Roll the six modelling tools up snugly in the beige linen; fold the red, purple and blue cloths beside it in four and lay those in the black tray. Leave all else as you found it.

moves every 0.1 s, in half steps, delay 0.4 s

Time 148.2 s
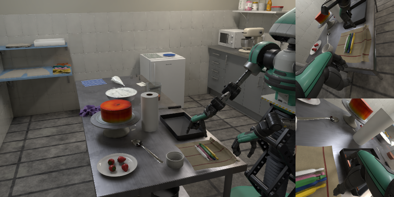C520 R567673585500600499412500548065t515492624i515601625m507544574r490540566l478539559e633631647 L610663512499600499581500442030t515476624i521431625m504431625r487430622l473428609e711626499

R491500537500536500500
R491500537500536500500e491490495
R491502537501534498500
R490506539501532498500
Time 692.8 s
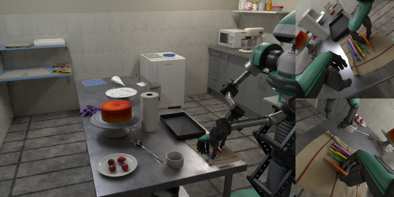C520 R594682563500600500404500474011t515533624i521560625m504557624r487558622l472560609e631631654 L574671524500600499533499406036t515479624i521428625m504427625r487427622l472425609e659608513

hold
Rm500500501r500499499
Ri499496498r500498499l500499500
Rm500499500
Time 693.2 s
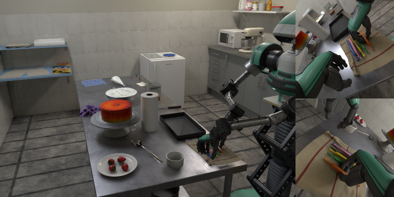C520 R594682563500600500404500474010t515533624i521559625m504557624r487554622l472556609e631631654 L574671524500600499533499406036t515479624i521428625m504427625r487427622l472425609e659608513

R500506500i500496499
hold
hold
R500502500
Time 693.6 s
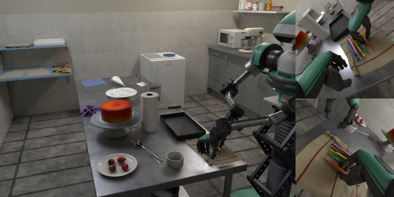C520 R594682563500600500404500474008t515534624i521559625m504557624r487554621l472555609e631631654 L574671524500600499533499406036t515479624i521428625m504427625r487427622l472425609e659608513

R500498500
R500492500501500498500
R498486499
R494482498t500507498i499496499m500498500r500499500
